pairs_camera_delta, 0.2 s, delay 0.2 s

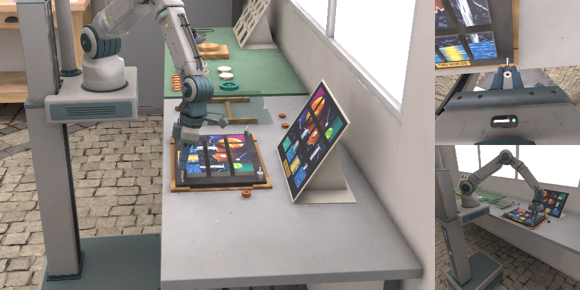R -99 51 1688, -21 90 39, 8 41 -91, 17. Base. Camera 822, 0 -91 -41

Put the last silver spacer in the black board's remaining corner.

position x=+0 y=+11 z=+5 grip=-7 | base forward=+0 left=+0 turn_left=+0.0
